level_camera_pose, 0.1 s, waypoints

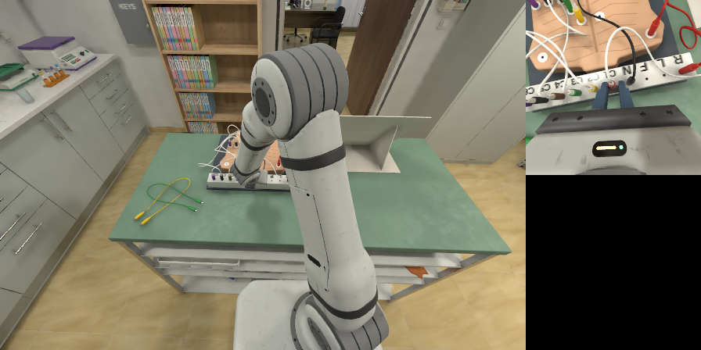R -31 625 541, 10 82 57, 99 0 -16, 18. Base. Head 0 48. Camera 690, 0 74 67, 100 0 0
R492656385510582557599500484018 B500500500 E500500

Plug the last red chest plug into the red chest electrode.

R492655384510582556599500483018 B500500501 E498500
